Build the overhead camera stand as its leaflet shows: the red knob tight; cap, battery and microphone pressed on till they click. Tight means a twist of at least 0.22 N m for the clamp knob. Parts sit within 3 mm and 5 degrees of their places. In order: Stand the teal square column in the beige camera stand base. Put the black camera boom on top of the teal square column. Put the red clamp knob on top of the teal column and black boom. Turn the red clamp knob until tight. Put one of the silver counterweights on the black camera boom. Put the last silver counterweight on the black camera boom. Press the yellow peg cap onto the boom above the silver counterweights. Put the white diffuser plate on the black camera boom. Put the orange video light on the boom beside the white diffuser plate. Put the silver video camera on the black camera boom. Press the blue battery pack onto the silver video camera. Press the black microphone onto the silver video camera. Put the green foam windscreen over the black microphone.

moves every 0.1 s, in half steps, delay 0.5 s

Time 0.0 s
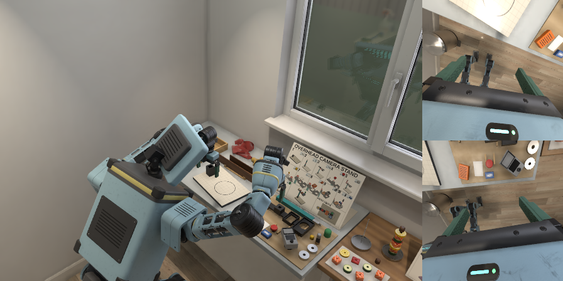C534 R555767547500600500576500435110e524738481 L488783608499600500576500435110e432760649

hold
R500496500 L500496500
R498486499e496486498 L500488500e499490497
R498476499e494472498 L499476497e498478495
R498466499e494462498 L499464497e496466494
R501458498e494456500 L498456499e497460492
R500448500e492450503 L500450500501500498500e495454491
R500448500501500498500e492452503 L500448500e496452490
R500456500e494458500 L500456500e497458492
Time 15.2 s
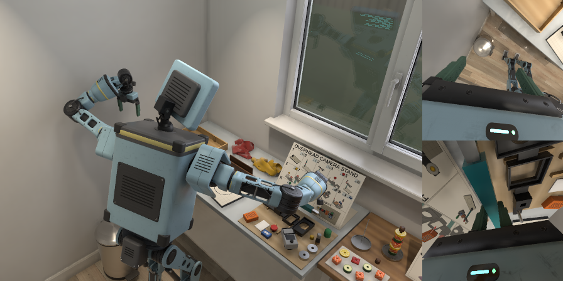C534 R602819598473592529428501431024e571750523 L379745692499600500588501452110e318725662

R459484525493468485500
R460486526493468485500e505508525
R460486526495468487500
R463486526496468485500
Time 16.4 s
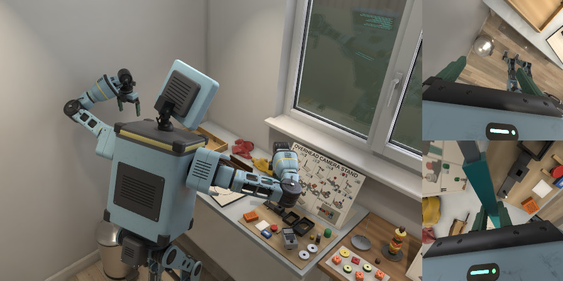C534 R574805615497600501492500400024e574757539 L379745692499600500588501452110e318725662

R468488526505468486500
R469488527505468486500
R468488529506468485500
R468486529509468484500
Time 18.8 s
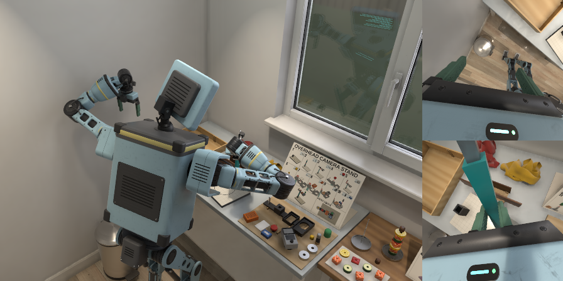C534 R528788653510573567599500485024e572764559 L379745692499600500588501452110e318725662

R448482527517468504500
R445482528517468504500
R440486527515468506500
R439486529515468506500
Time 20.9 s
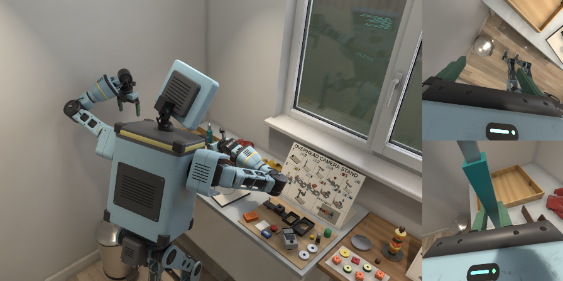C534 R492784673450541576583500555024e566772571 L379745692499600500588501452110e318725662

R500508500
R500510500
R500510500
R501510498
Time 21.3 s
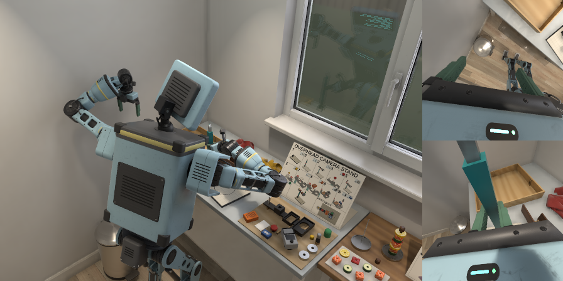C534 R492786673450542576583500555024e566773571 L379745692499600500588501452110e318725662

R501510498
R500512500
R500510500
R500510500
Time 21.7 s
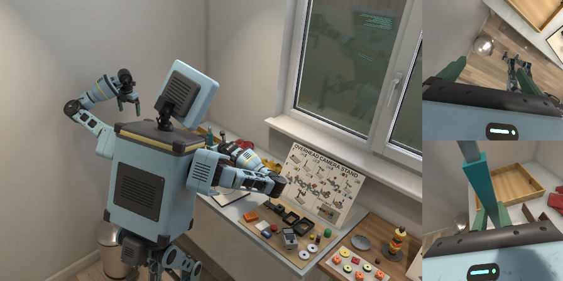C534 R492789673450541576583500555024e565774570 L379745692499600500588501452110e318725662

R500512500
R500510500
R500512500
R500510500
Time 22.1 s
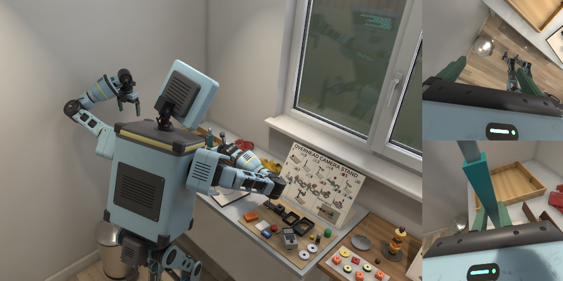C534 R492791673450541576584500555024e565775570 L379745692499600500588501452110e318725662

R501510498
R500510500
R498512499
R498512499
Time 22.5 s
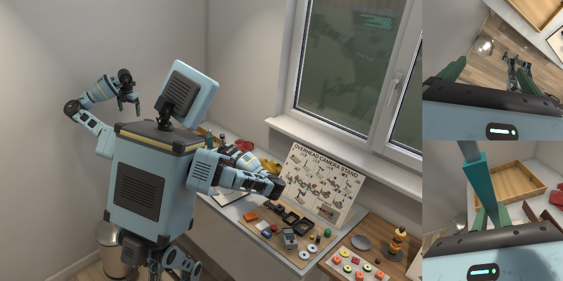C534 R492793673450541576584500555024e565776569 L379745692499600500588501452110e318725662

R498512499
R498512499
R498512499
R498510499
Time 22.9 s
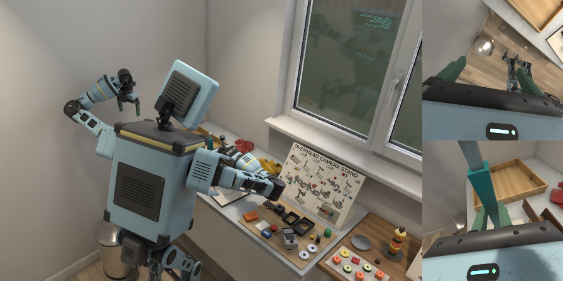C534 R492796673450541576584500555024e564777569 L379745692499600500588501452110e318725662

R498510499
R498510499
R498508499
R498506499
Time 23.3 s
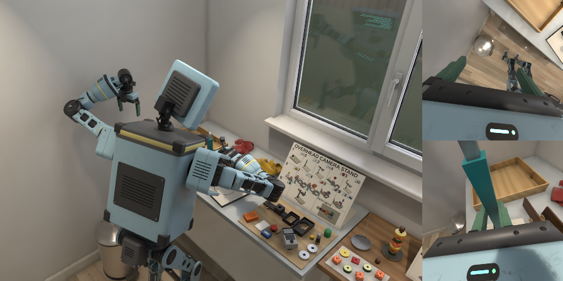C534 R492798673450541576584500555024e564778568 L379745692499600500588501452110e318725662

R498508499
R498510499e502496501
R500500500500500500500
hold
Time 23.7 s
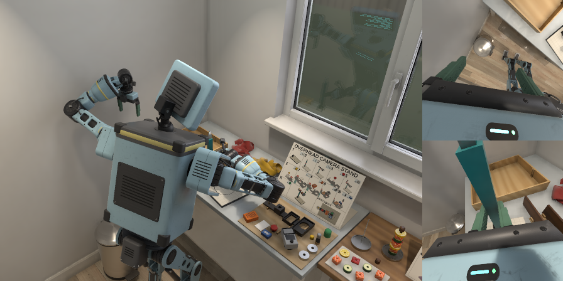C534 R492800673450541576584500555024e563779568 L379745692499600500588501452110e318725662

hold
hold
hold
hold
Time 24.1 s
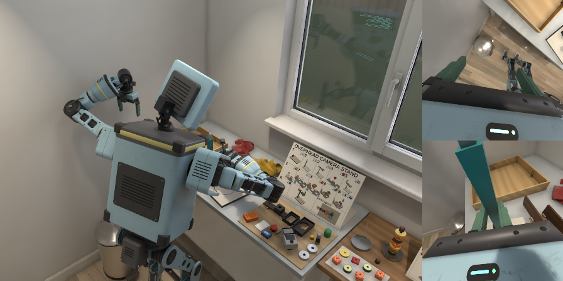C534 R492800673450541576584500555024e564778568 L379745692499600500588501452110e318725662

R498498499
R496496499500496500500
R496492499e502494504
R497492498500496500500e502496501
hold
R495496497502496501500
R495500497
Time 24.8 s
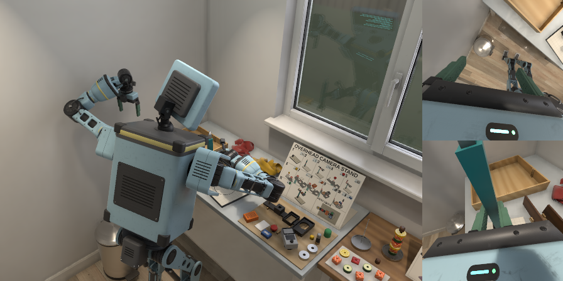C534 R492800673450541576583500555024e564778568 L379745692499600500588501452110e318725662

R495504497
R495506497
R497508498
R496510499
R494512498
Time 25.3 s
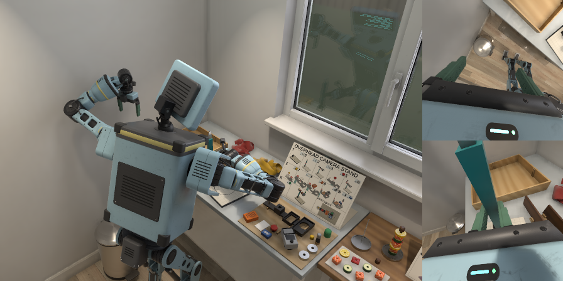C534 R492800673449542576583500556024e564778568 L379745692499600500588501452110e318725662

R494514498
R500500500500500500500
R497496501500498500500
hold
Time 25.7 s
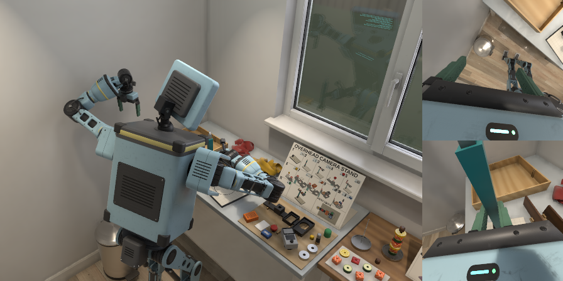C534 R492800673449541576583500556024e564778568 L379745692499600500588501452110e318725662

hold
hold
hold
R497496498
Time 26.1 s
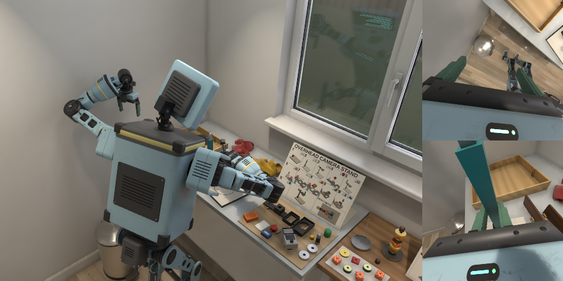C534 R492801673449541576583500555024e563779568 L379745692499600500588501452110e318725662

R495494497
R493490495502500501500
R493488495
R495490497502500501500
hold
R498498496
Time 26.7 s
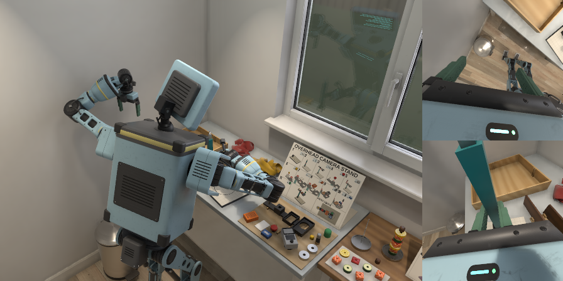C534 R492801673449541576583500556024e563779568 L379745692499600500588501452110e318725662

R497500498
R497502498
R497504498
R497508498
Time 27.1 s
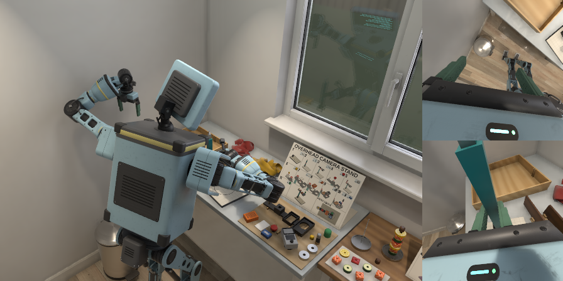C534 R492800673450541576583500555024e563779568 L379745692499600500588501452110e318725662

R497510498
R497512498
hold
R497514498
hold
R500500500
R498500499
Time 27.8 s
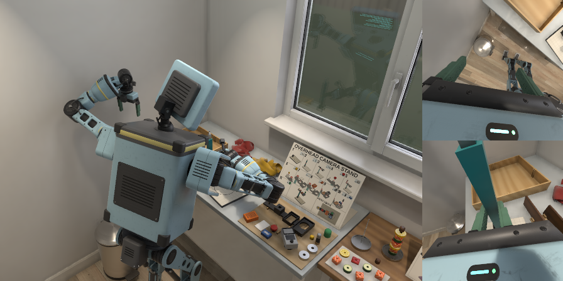C534 R492800673450541576583500555024e563779568 L379745692499600500588501452110e318725662

hold
hold
hold
hold
hold
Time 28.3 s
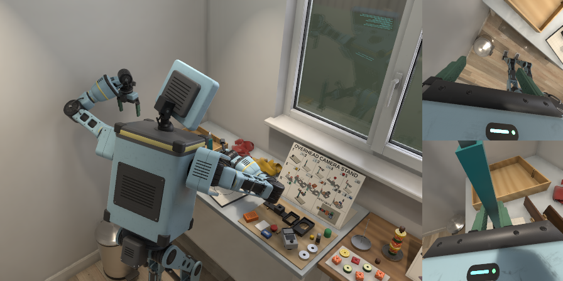C534 R492800673449541576583500555024e563779568 L379745692499600500588501452110e318725662

R498496496500496500500
R498494496499494502500
hold
R498494496500496500500
R498498496
R498502496
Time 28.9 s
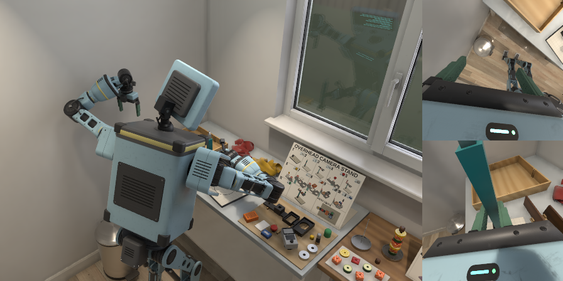C534 R492800673449541576583500556024e563779568 L379745692499600500588501452110e318725662

R498506496
R498508496
R498510496
R498512496
R498514496
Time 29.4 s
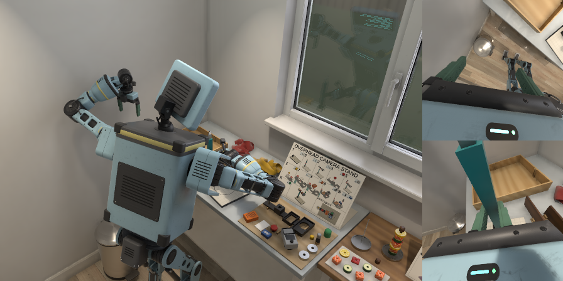C534 R492800673448541575582501557024e564778568 L379745692499600500588501452110e318725662

R498516496
R500500500500500500500
R498500499498498499500
hold
R499500497
hold
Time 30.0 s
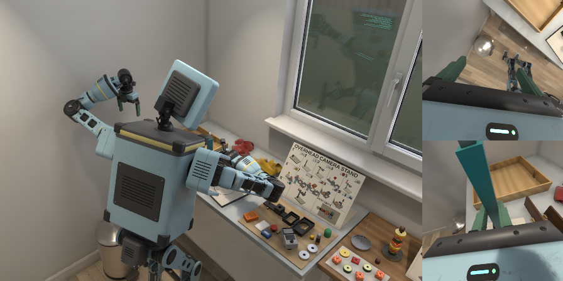C534 R492800673448540575582500557024e564778568 L379745692499600500588501452110e318725662

hold
hold
R498498496498500499500
R499494494498506499500
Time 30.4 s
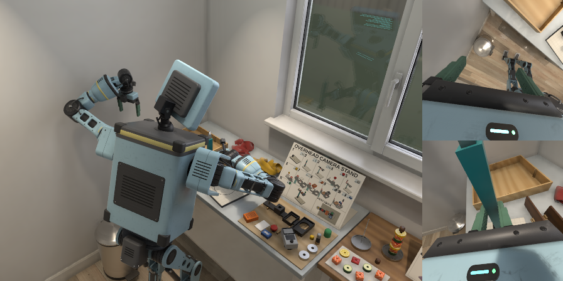C534 R492800673448540575582500557024e564778568 L379745692499600500588501452110e318725662

R499494494498506499500
R499494497
R499496497
R499502497
R499504497
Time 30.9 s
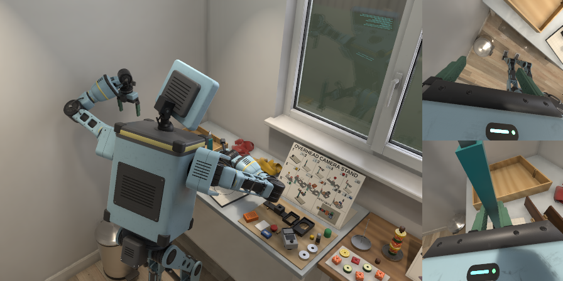C534 R492800673449541576583500556024e563780568 L379745692499600500588501452110e318725662

R499506497
R499510497
R499512497
R499514497498502499500
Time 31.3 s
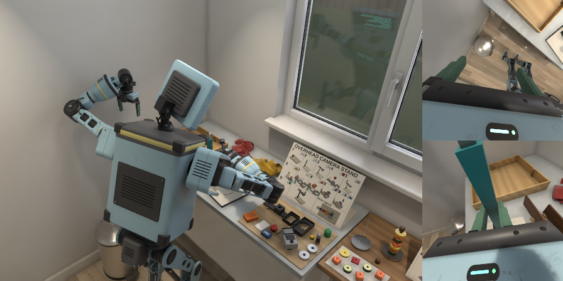C534 R492800673450541576584500555024e563780568 L379745692499600500588501452110e318725662

R500500500500500500500
R500500500498502499500
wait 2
R499500497500500500500
hold
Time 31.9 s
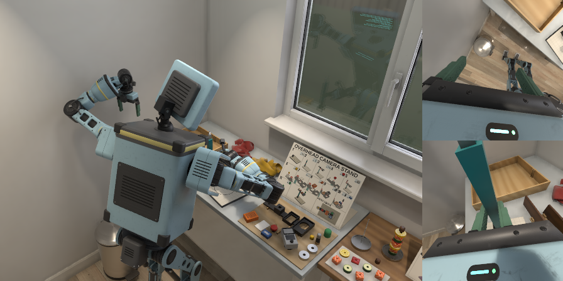C534 R492800673450541576584500555024e563780567 L379745692499600500588501452110e318725662

hold
R499490497498502499500
R499476497
R498458499
R499444497
R501448498
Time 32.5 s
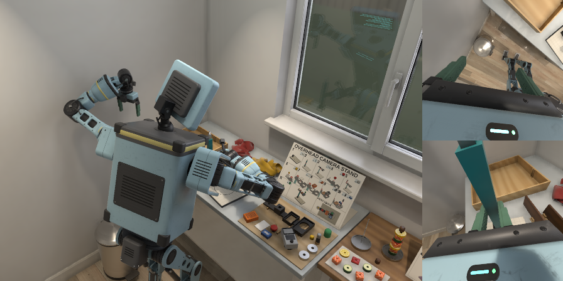C534 R492800673450541576584500555024e563780567 L379745692499600500588501452110e318725662

R500452500
R500458500
R500470500
R502482501
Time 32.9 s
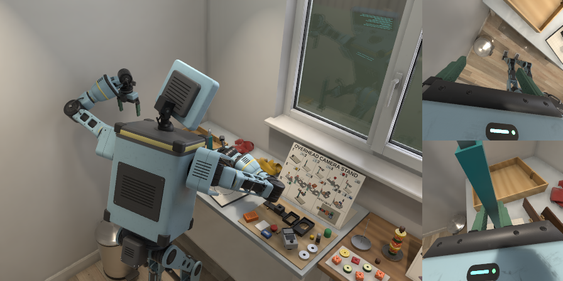C534 R492793672451542577584500554024e564777569 L379745692499600500588501452110e318725662

hold
hold
hold
hold
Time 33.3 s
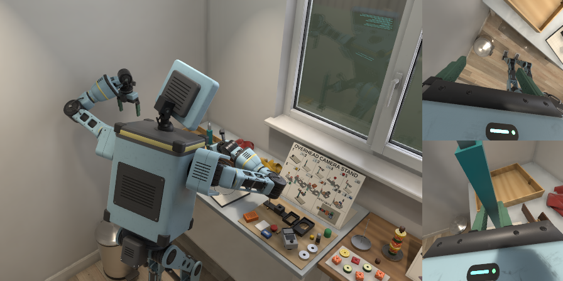C534 R491784672451542576584500554024e565774571 L379745692499600500588501452110e318725662

R500502500502496501500
R500504500
R500508500
R498510499
R498510499
R500510500
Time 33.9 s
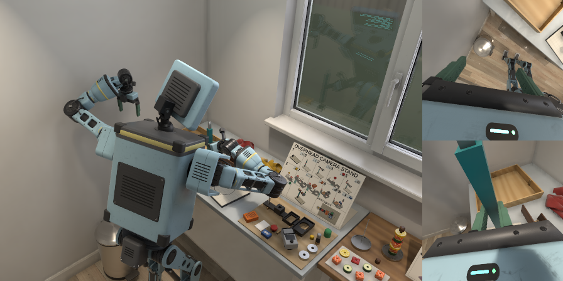C534 R492783672451542576584500554024e565773571 L379745692499600500588501452110e318725662

R500510500
R500510500
R500510500
R500510500
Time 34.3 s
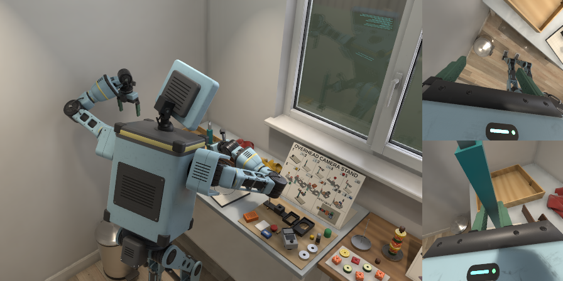C534 R491785672449541576583500556024e565774570 L379745692499600500588501452110e318725662

R500510500
R500510500
R500510500
R500510500
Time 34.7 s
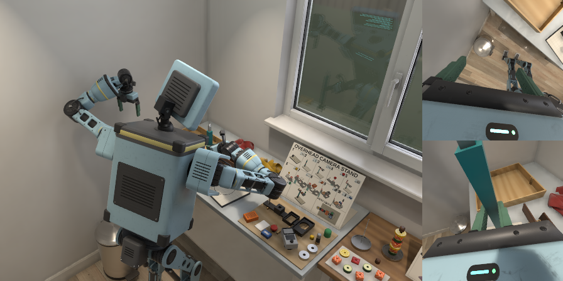C534 R492788672449541576583500555024e565775570 L379745692499600500588501452110e318725662

R500510500
R500510500
R500512500
R500518500
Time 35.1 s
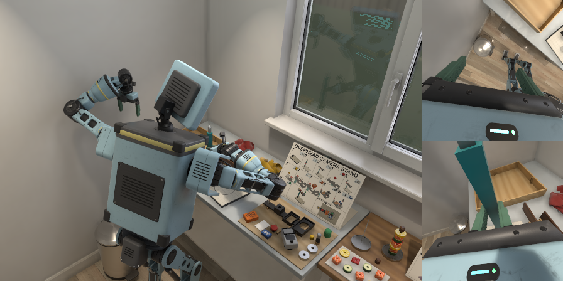C534 R491790672449541576583500556024e564776569 L379745692499600500588501452110e318725662

R499500502
hold
hold
hold
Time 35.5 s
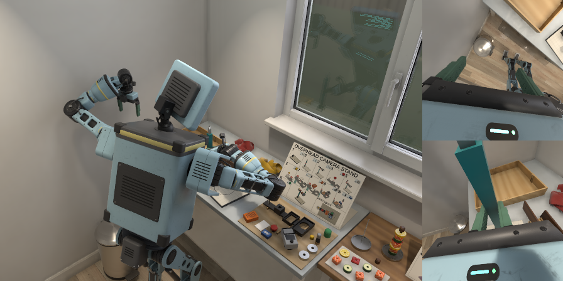C534 R492791672449541576583500556024e564776569 L379745692499600500588501452110e318725662

hold
hold
hold
R499494502501496503500
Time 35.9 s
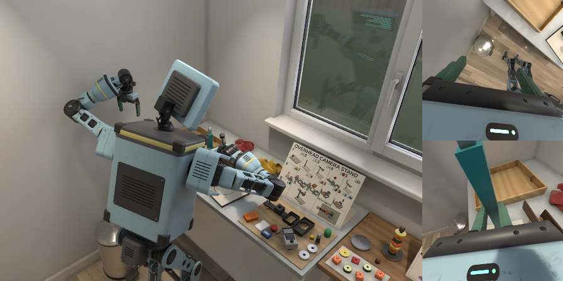C534 R492792672450542576583500555024e564777569 L379745692499600500588501452110e318725662

R499492502501494503500
hold
hold
R499504497
R499508497
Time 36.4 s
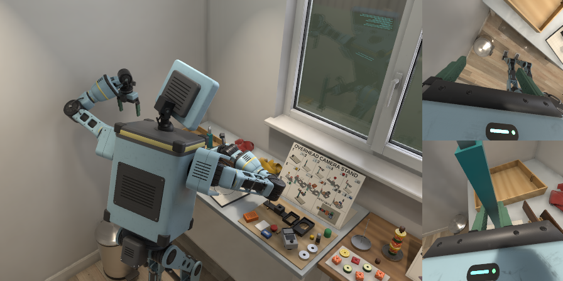C534 R492792672450542575583500556024e565776570 L379745692499600500588501452110e318725662

R500512500
R499514502
R499520502
R497498501
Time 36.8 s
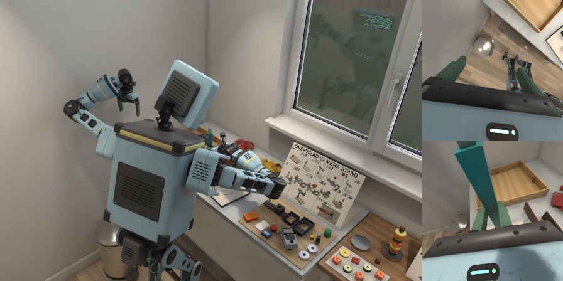C534 R491791673447541574582501558024e565775570 L379745692499600500588501452110e318725662

R499498502
hold
hold
hold
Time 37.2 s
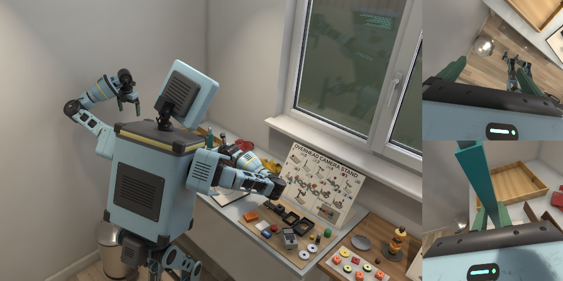C534 R492791672448541575582500557024e565775569 L379745692499600500588501452110e318725662

hold
R498498499500502500500
R497494498498506499500
R498494499498506499500
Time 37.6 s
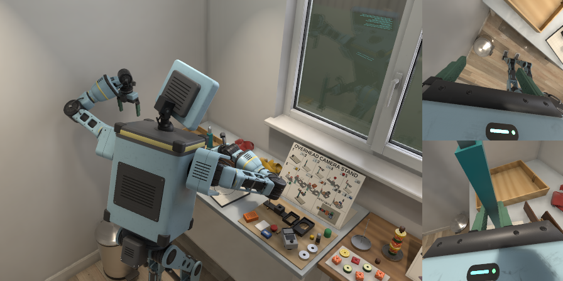C534 R492791673447541574582501557024e565775569 L379745692499600500588501452110e318725662

hold
R500500500
R501506498
R501510498
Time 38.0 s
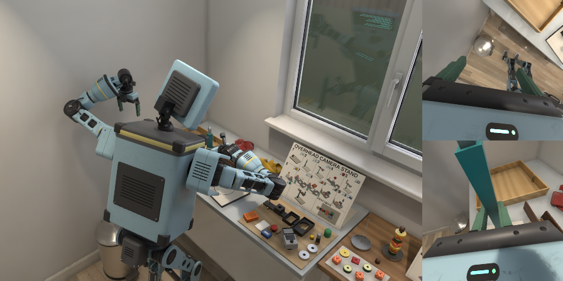C534 R491791672449542575583500556024e564776569 L379745692499600500588501452110e318725662

R500512500
R498514499
R498514499
R499510497
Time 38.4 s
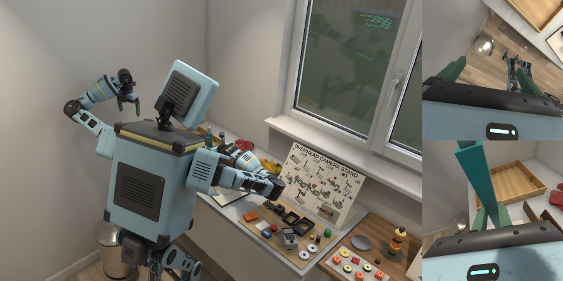C534 R491791672450542576584501555024e564777569 L379745692499600500588501452110e318725662

R499510497
R499512497
R498514499
R498514499
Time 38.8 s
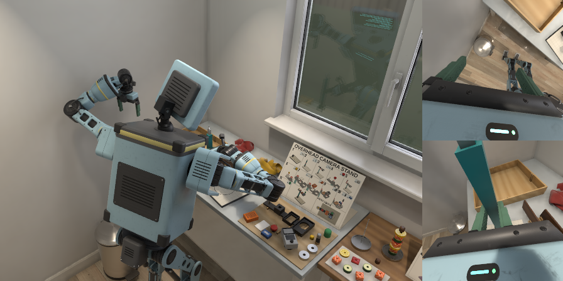C534 R491793672450542576584499555024e564778569 L379745692499600500588501452110e318725662

R498514499
R499514497
R499516497
R498520499
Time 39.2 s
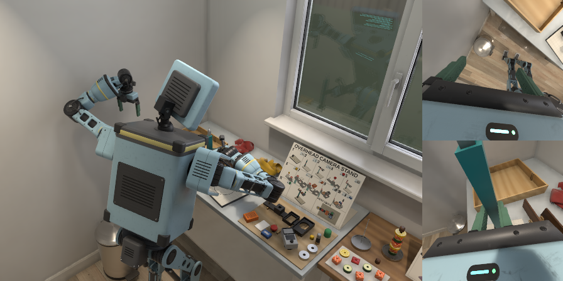C534 R491795672450541576584499555024e563779568 L379745692499600500588501452110e318725662

R497522498
R500498500500500500500
R500496500497500501500
hold
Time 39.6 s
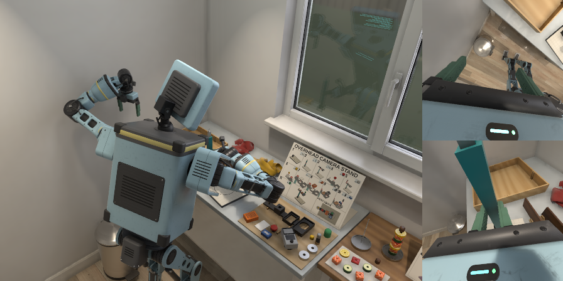C534 R492797672450541576584500555024e563779568 L379745692499600500588501452110e318725662

hold
hold
hold
R497498498
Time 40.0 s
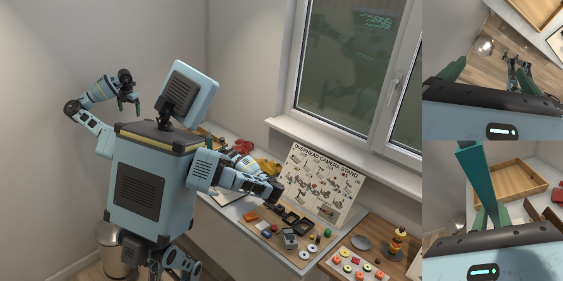C534 R492797672450541576583500555024e563779568 L379745692499600499588501452110e318725662

R498496496497494501500
R498494496497492501500
R498492496499494502500
R496494495
R496498495
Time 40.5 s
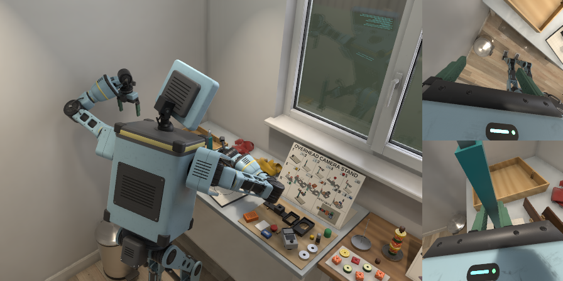C534 R492797672450542576583500555024e563779568 L379745692499600500588501452110e318725662

R496504495
R496508495
R496514495
R496518495
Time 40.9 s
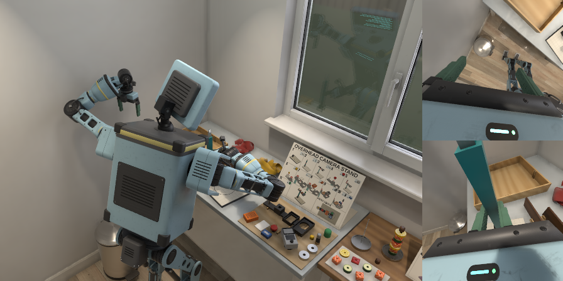C534 R492797673448542574582501557024e564778569 L379745692499600500588501452110e318725662

R500500500500500500500
R498500499497498501500
hold
hold
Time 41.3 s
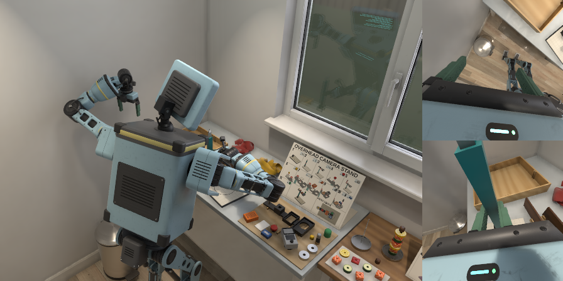C534 R492797672448542575582500557024e564778568 L379745692499600500588501452110e318725662

hold
hold
R495500497
R493496495497500501500
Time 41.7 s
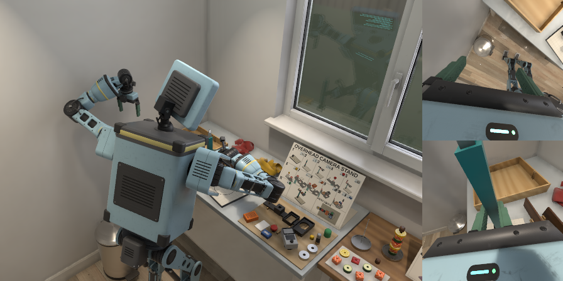C534 R492797672448541575582500557024e564778568 L379745692499600500588501452110e318725662

R493494495497504501500
R496492495497504501500
R496494495
R496498495
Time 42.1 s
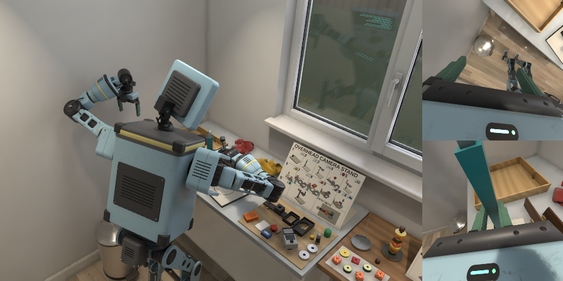C534 R492797672448541575582500557024e564778568 L379745692499600500588501452110e318725662

R496502495
R496506495
R496512495
R496516495
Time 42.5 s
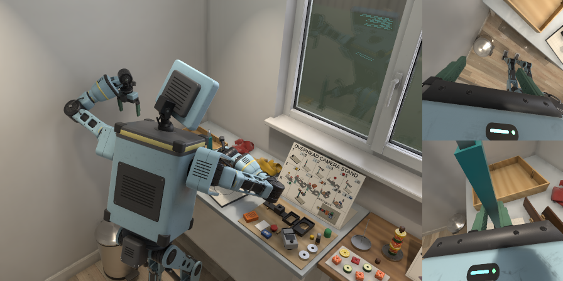C534 R491797672450543576584500555024e563779568 L379745692499600500588501452110e318725662

R500500500500500500500
R498500499497500501500
hold
R497500498
hold
